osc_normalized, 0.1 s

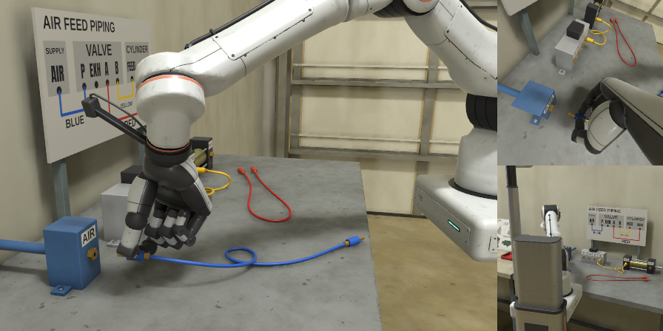R 748 222 898, 35 24 -91, -27 -90 -34, 0, tips 24 52 154, 26 81 156, 9 63 89, -15 61 80, -31 60 72. Camera 588 891 1232, -2 -97 -26, -100 2 1

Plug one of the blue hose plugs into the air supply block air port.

[0.047, -0.008, -0.011, 0.000, 0.000, 0.000, 1.00, 0.000, 0.000, 0.000, 0.000, 0.000, 0.000, 0.000, 0.000, 0.000, 0.000, 0.000, 0.000, 0.000, 0.000, 0.000]
